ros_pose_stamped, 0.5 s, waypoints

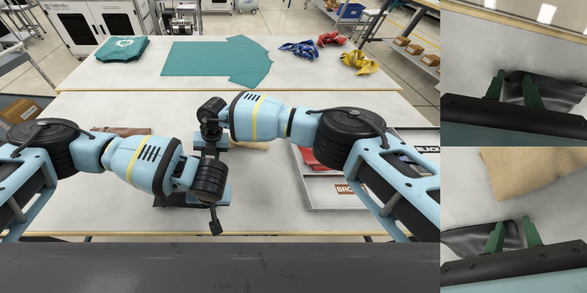R 505 38 835, -12 8 -99, 0 -100 -8, 34. L 349 36 835, 12 7 -99, 0 100 7, 33. Base. Head 0 52. Camera 160 0 1361, 62 0 -79, 0 -100 0
right_pose: {position: {x: 0.5053, y: 0.0378, z: 0.8352}, orientation: {x: -0.997, y: -0.001, z: 0.061, w: 0.042}}
right_gripper: {position: 0.0339}
left_pose: {position: {x: 0.3489, y: 0.0363, z: 0.8349}, orientation: {x: 0.005, y: 0.997, z: 0.035, w: 0.062}}
left_gripper: {position: 0.0334}
base: {forward: 0.0000, left: 0.0000, turn_left: 0.000}
head: {pan: 0.000, tilt: 0.908}

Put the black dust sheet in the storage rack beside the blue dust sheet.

right_pose: {position: {x: 0.5053, y: 0.0386, z: 0.8310}, orientation: {x: -0.997, y: -0.001, z: 0.060, w: 0.049}}
right_gripper: {position: 0.0298}
left_pose: {position: {x: 0.3489, y: 0.0372, z: 0.8317}, orientation: {x: 0.000, y: 0.997, z: 0.039, w: 0.063}}
left_gripper: {position: 0.0283}
head: {pan: -0.001, tilt: 0.907}
